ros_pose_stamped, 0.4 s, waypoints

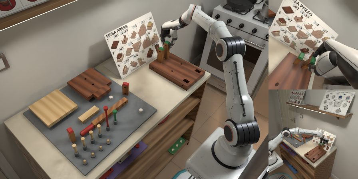R 749 -340 155, 1 2 -100, 100 1 1, 16, tips 21 40 176, 21 91 178, 9 64 89, -15 61 80, -31 59 72. Base. Camera -50 762 1070, 50 -50 -71, -70 -71 1
pose: {position: {x: 0.7493, y: -0.3397, z: 0.1547}, orientation: {x: -0.703, y: -0.711, z: -0.008, w: 0.004}}
gripper: {position: 0.0159}
thumb: {thumb_x: 0.0208, thumb_y: 0.0401, thumb_z: 0.1760}
index: {index_x: 0.0215, index_y: 0.0906, index_z: 0.1779}
middle: {middle_x: 0.0095, middle_y: 0.0639, middle_z: 0.0885}
ring: {ring_x: -0.0146, ring_y: 0.0607, ring_z: 0.0795}
little: {little_x: -0.0310, little_y: 0.0592, little_z: 0.0725}
base: {forward: 0.0000, left: 0.0000, turn_left: 0.000}

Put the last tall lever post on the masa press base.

pose: {position: {x: 0.7493, y: -0.3399, z: 0.1514}, orientation: {x: -0.703, y: -0.711, z: -0.007, w: 0.004}}
gripper: {position: 0.0011}
thumb: {thumb_x: 0.0238, thumb_y: 0.0640, thumb_z: 0.1690}
index: {index_x: 0.0249, index_y: 0.0667, index_z: 0.1700}
ring: {ring_x: -0.0150, ring_y: 0.0612, ring_z: 0.0789}
little: {little_x: -0.0301, little_y: 0.0587, little_z: 0.0730}
base: {forward: -0.0001, left: 0.0000, turn_left: 0.000}
